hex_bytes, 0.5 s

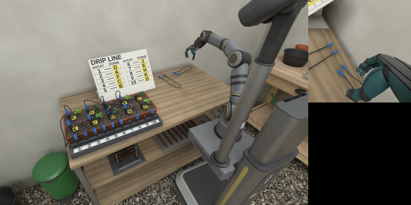R 271 505 1167, 8 99 10, -63 -3 77, 43, tips 12 12 104, 18 67 105, 4 67 105. Base. Camera 1544, 0 63 78, 100 0 0

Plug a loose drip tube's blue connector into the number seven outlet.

800AE0C9C7D08047E77C880C80F8008008008008007F2800800800800
